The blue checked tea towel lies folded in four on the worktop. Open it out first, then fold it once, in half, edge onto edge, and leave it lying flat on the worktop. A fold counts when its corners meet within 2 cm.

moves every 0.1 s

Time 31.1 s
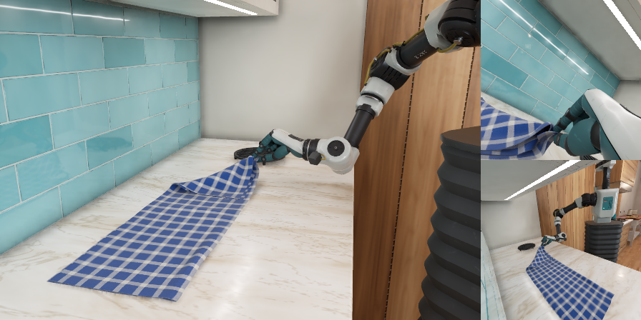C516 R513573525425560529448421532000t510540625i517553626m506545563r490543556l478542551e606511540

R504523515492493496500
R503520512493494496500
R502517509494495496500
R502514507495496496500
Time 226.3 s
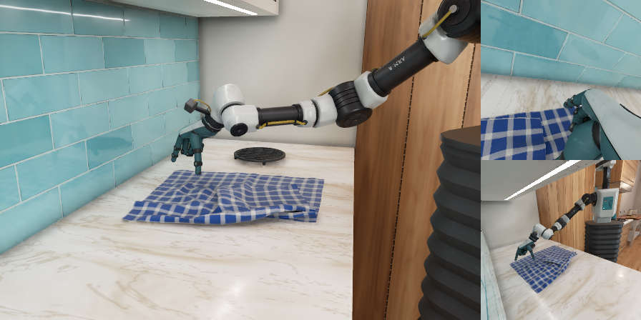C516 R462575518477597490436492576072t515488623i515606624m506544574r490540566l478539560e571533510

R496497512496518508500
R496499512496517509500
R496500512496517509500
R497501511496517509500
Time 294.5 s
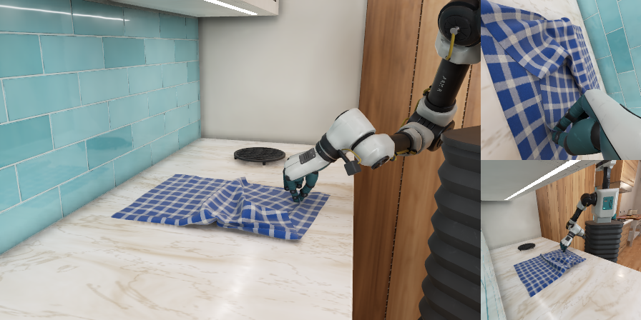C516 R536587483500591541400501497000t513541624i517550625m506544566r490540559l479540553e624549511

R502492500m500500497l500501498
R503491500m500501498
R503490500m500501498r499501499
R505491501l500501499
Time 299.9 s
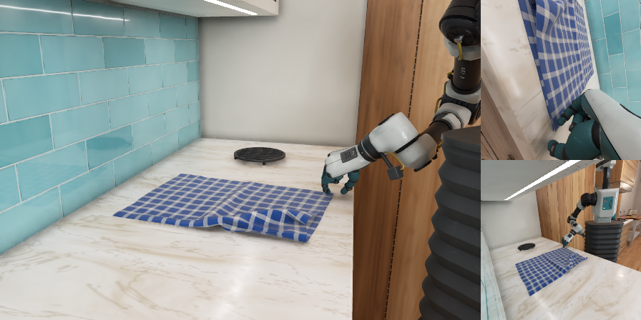C516 R562587497502585553400501501016t515525624i515569625m506544574r490540566l479539560e649533519

R499481497502510505500
R496475494501514507500t500498500
R492474492499516508500
R487478488496517509500
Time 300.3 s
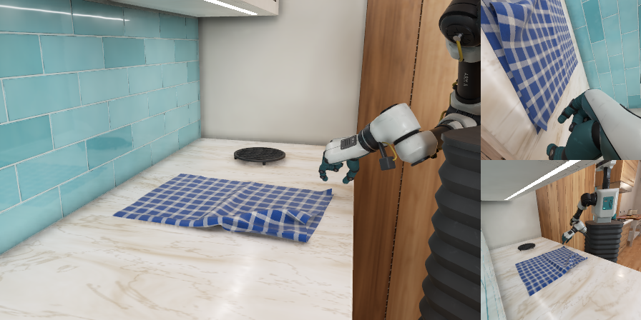C516 R560577495503585552403491521022t515521624i515572626m506544574r490540566l479539560e649541510

R483483485494517509500
R481486483492516509500
R480488482490515508500
R479490482488514507500
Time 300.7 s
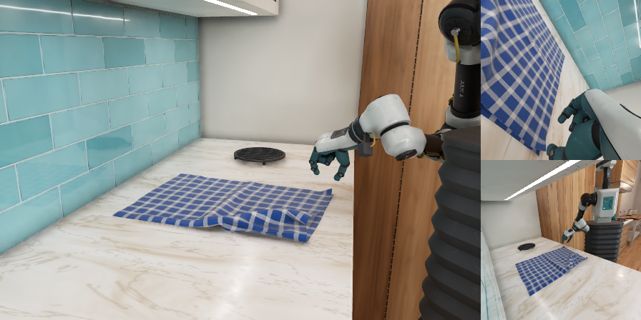C516 R554573489503590542410484541022t515521624i515572626m506544574r490540566l479539560e641552498

R479491482487514507500
R480491483487513507500
R481491484488512506500
R487493489492507503500
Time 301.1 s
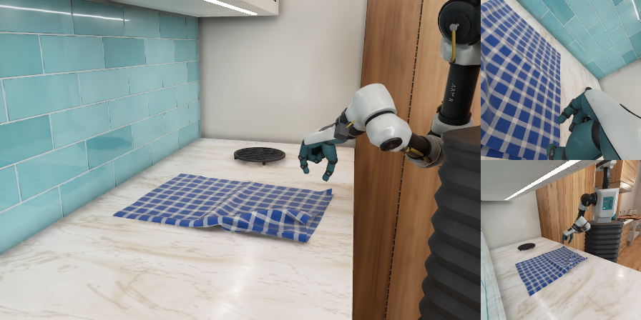C516 R545570482500597524422486561022t515521624i515572626m506544574r490540566l479539560e628558492

hold
hold
hold
R492500489498496499500t500495500i500505500
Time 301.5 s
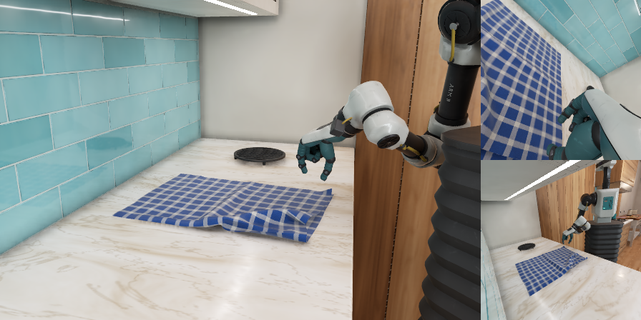C516 R544570481501598522422486561022t515521624i515572626m506544574r490540566l479539560e626559492

R482502480496493498500t500494500i500506500
R474504472494490497500
R472505469494488497500
R473504470494487497500
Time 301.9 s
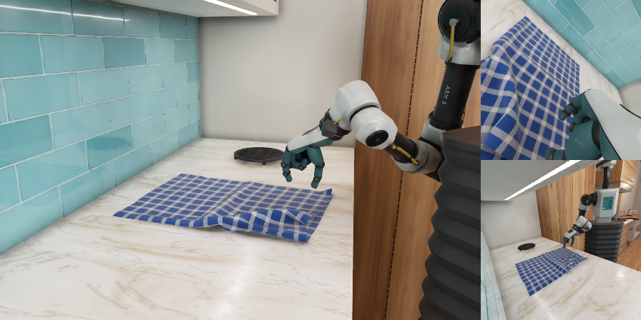C516 R534572470502599514413494550030t514516624i515578626m506544574r490540566l479539560e618562485

R476504473494488497500
R480503478495491498500
R483502481496492499500
R490500488
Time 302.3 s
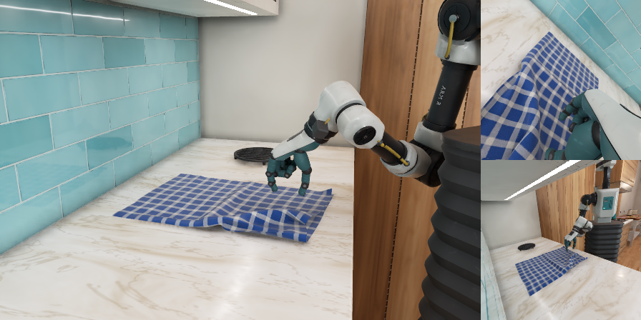C516 R526573462503600509408500539030t514516624i515578626m506544574r490540566l479539560e611563480

hold
hold
hold
hold
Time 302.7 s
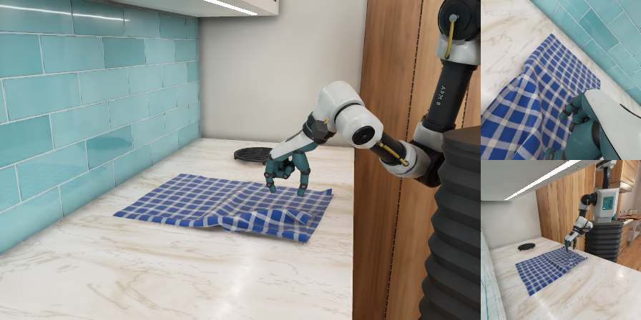C516 R526573462503600508408500538030t514516624i515578626m506544574r490540566l479539560e610563479

hold
hold
R501499499
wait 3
R493502497498492500500t501499500i500501500
R487505494497484501500
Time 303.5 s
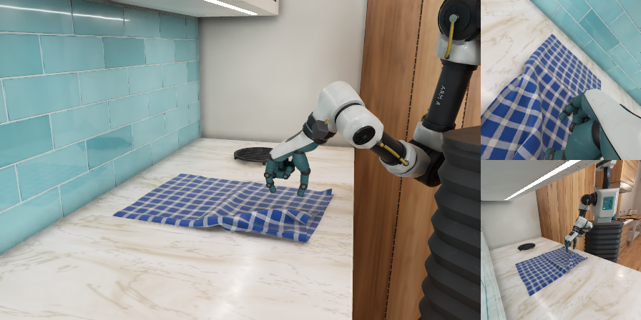C516 R525574461503600508406500535031t515515624i515578626m506544574r490540566l479539560e610562482

R483507493497480501500
R484509492496480501500
R488511491496481501500
R493512490495483500500
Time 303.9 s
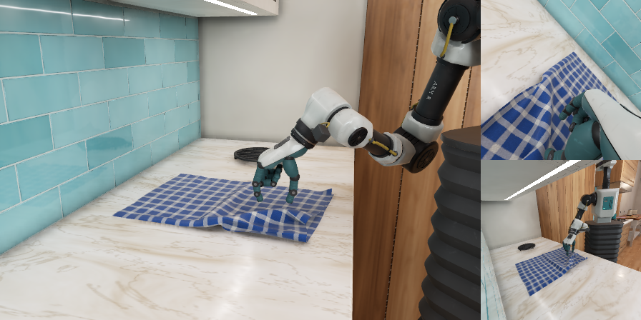C516 R519578459500600503400500508031t515515624i515579626m506544574r490540566l479539560e607558495

R497511490497490500500
R499510490498496500500
R499509489
R499509490
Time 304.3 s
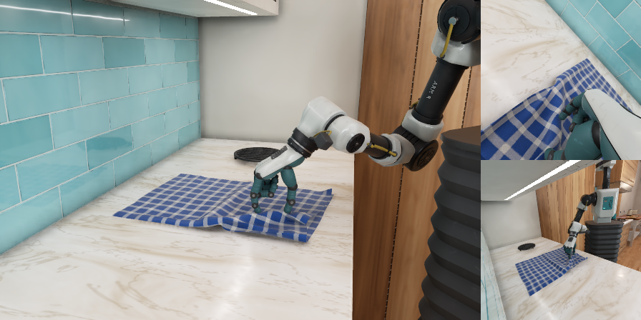C516 R518582456500600500400500499032t515515624i515579626m506544574r490540566l479539560e608558495

R500508490
R500508491
R500506493
R500504494
